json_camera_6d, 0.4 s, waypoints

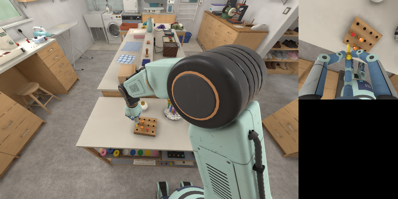R -86 120 645, 0 66 75, 99 11 -10, 14, tips 0 -15 146, 14 8 146, -12 7 146. Base. Camera 742, 0 -66 -75
{"arm": {"position": [-0.086, 0.120, 0.645], "rotation": [0.142, -0.744, 0.653, 0.990, 0.106, -0.095], "gripper": 0.014, "thumb": [0.000, -0.015, 0.146], "index": [0.014, 0.008, 0.146], "middle": [-0.012, 0.007, 0.146]}, "base": [0.000, 0.000, 0.000]}

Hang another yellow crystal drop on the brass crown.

{"arm": {"position": [0.044, 0.080, 0.582], "rotation": [0.142, -0.743, 0.654, 0.990, 0.104, -0.096], "gripper": 0.000, "thumb": [0.000, -0.007, 0.142], "index": [0.003, 0.002, 0.140], "middle": [-0.001, 0.001, 0.140]}, "base": [0.000, 0.000, 0.000]}
